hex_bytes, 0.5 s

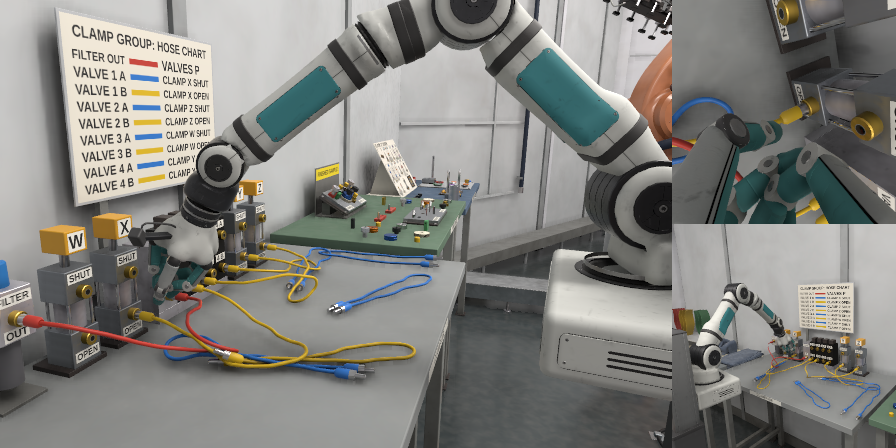R -284 295 799, -46 88 14, 2 -14 99, 23, tips 0 -16 147, -20 7 93, 16 21 147, -9 13 147, 12 4 124. Base. Camera 393, 0 22 98, 100 -1 0

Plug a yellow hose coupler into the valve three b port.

6867E055C80D7D37DDDAC800800800800800800800800800800800800800800800800800800
